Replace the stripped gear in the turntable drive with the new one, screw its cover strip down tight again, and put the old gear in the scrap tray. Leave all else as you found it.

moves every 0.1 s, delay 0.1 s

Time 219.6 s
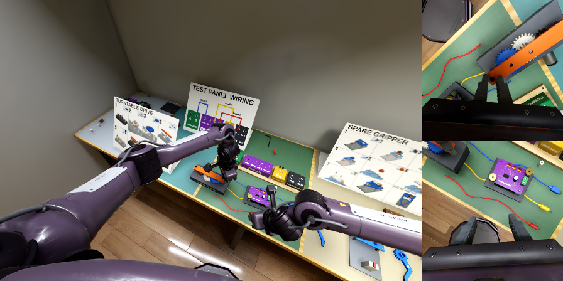C548 R543667303495593537599501512060e616578255 L514677347500600500458500591015e452592310

hold
L499499499500499500500
L498499499500500500485
hold
hold
hold
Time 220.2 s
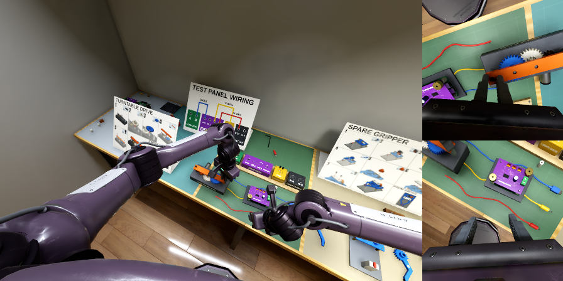C548 R543667303495593537599501512060e616577255 L514677347500600500436500577015e452592310

hold
L499499499
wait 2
L499499499500522500500
L499499499500545500500
L499499499500552499500
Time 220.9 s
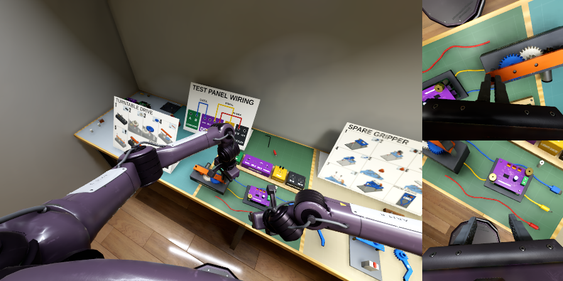C548 R543667303495593537599501512060e616577255 L514677347500600500447500585007e452591310

L499499499500552499500
L499499499501552500500
L499499499501552500500
L499499500500552500500
L499499500500552500500
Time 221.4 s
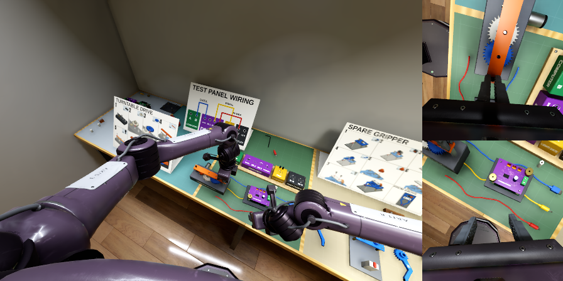C548 R543667303495593537599501512060e616577255 L514677347500600500543500590007e452586313

L499499500500552499500
L499499500500552499500e504486506
L499499500501552500500
L499499500501552500500
L500499500500552499500
